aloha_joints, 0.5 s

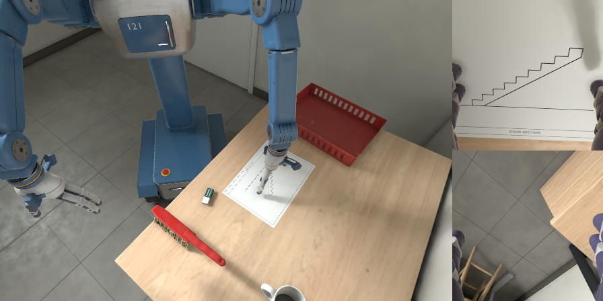R joints 123 0 64 0 -57 -90, 670 -224 199, 2 0 -100, 0 100 0, 126, tips 0 -75 146, 12 74 147, -12 74 147. L joints 116 22 88 -20 -27 133, 542 359 25, 0 0 -100, 71 -71 0, 126, tips 0 75 145, 12 -74 147, -12 -74 147. Torso joints 590. Camera 997 153 799, -60 6 -80, 13 99 -2
[2.029, 0.379, 1.541, -0.355, -0.468, 2.330, 1.00, 0.000, 0.075, 0.145, 0.012, -0.074, 0.147, -0.012, -0.074, 0.147, 2.149, 0.000, 1.118, 0.002, -0.988, -1.571, 1.00, 0.000, -0.075, 0.146, 0.012, 0.074, 0.147, -0.012, 0.074, 0.147, 0.590]

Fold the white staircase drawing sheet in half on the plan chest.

[2.020, 0.377, 1.536, -0.349, -0.460, 2.323, 1.00, 0.000, 0.075, 0.145, 0.012, -0.074, 0.147, -0.012, -0.074, 0.147, 2.148, 0.001, 1.117, 0.001, -0.988, -1.572, 1.00, 0.000, -0.075, 0.146, 0.012, 0.074, 0.147, -0.012, 0.074, 0.147, 0.590]
